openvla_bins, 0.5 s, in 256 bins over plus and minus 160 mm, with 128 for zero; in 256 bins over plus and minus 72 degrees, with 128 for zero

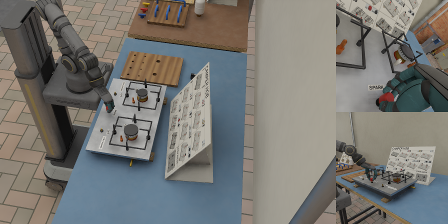R -257 -19 1535, -3 64 76, 57 64 -51, 12, tips 12 26 104, 20 49 105, 5 51 105. Base. Camera 1229, 3 -65 -76

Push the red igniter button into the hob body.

128 131 131 128 128 128 0 128 128 128 128 128 128 128 128 128 128 128 128
